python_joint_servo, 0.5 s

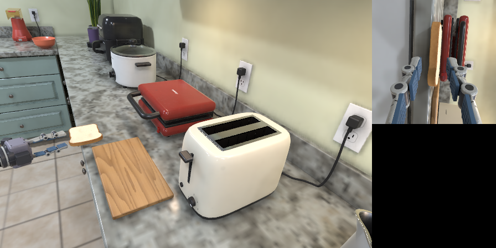R joints -57 65 141 -84 82 -1, 522 371 8, 90 -42 -11, 10 -5 99, 36. Camera 29 -194 470, 84 21 -50, 28 -96 6
arm.servo_j([-0.991, 1.129, 2.461, -1.463, 1.431, -0.015])
arm.gripper.move(0.036)

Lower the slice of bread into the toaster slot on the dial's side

arm.servo_j([-0.933, 1.162, 2.430, -1.463, 1.391, -0.020])
arm.gripper.move(0.020)
